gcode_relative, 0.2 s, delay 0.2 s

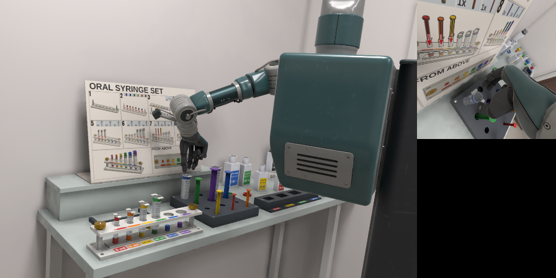R 543 -312 141, 0 1 -100, 15 -99 -2, 35, tips 15 22 124, 23 72 125, 7 72 125, -10 40 66, -21 39 59. Base. Camera -87 645 411, 50 -85 -15, -85 -52 10

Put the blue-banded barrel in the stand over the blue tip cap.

G91 G1 X0.8 Y0.8 Z-11.7 A0.0 B0.0 C0.0 S34.1
M100 (index) 0.0 -1.5 0.0
M100 (middle) -0.5 -1.0 0.0
